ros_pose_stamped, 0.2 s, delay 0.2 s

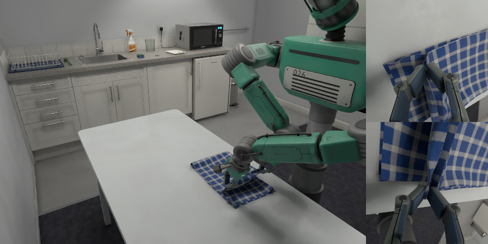R 326 -6 78, -1 -39 -92, -1 -92 39, 5. L 509 -13 76, -1 -39 -92, 0 -92 39, 3. Base. Camera 1053 593 715, -45 -79 -43, -86 50 -1
right_pose: {position: {x: 0.3264, y: -0.0059, z: 0.0775}, orientation: {x: 0.979, y: -0.004, z: -0.005, w: 0.202}}
right_gripper: {position: 0.0051}
left_pose: {position: {x: 0.5088, y: -0.0127, z: 0.0764}, orientation: {x: 0.980, y: -0.002, z: -0.006, w: 0.197}}
left_gripper: {position: 0.0029}
base: {forward: 0.0000, left: 0.0000, turn_left: 0.000}

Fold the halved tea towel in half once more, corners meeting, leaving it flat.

right_pose: {position: {x: 0.3249, y: 0.0347, z: 0.0318}, orientation: {x: 0.962, y: -0.001, z: -0.001, w: 0.273}}
right_gripper: {position: 0.0000}
left_pose: {position: {x: 0.5071, y: 0.0248, z: 0.0301}, orientation: {x: 0.962, y: -0.003, z: -0.003, w: 0.272}}
left_gripper: {position: 0.0007}
base: {forward: 0.0000, left: -0.0003, turn_left: 0.000}
